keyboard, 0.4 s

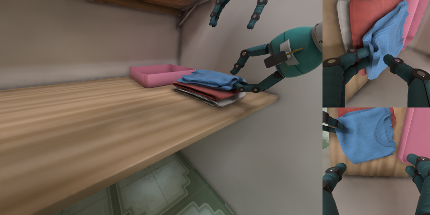R 231 -79 455, -20 98 5, -64 -17 75, 106, tips 0 -62 146, 12 60 147, -12 61 147. L 226 73 324, -27 59 76, -33 -80 50, 24, tips 0 21 145, 12 -19 146, -12 -21 146. Base. Head 2 28. Camera 954, 0 47 88, 100 0 0

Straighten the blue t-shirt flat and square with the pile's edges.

L> d1 f1 s1 x11 thumb 0 -5 0 index 0 5 0 middle 0 5 0
